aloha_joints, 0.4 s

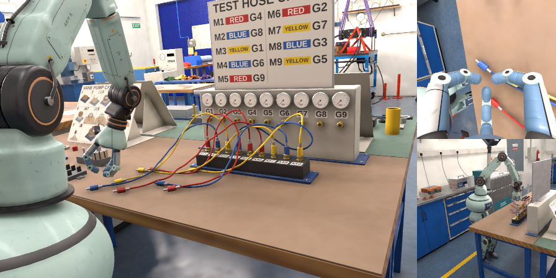R joints -23 34 118 31 37 34, 294 233 846, -32 25 -91, 72 -57 -41, 21, tips 0 -19 132, 16 9 132, -16 9 132. Torso joints 280. Base. Camera -315 -592 1179, 80 55 -25, 55 -83 -9
[-0.400, 0.591, 2.058, 0.533, 0.652, 0.601, 0.15, 0.000, -0.019, 0.132, 0.016, 0.009, 0.132, -0.016, 0.009, 0.132, 0.280, 0.000, 0.000, 0.000]

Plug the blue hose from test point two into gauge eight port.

[-0.430, 0.662, 2.073, 0.630, 0.567, 0.551, 0.15, 0.000, -0.019, 0.133, 0.016, 0.010, 0.132, -0.016, 0.009, 0.132, 0.280, 0.000, 0.000, 0.000]
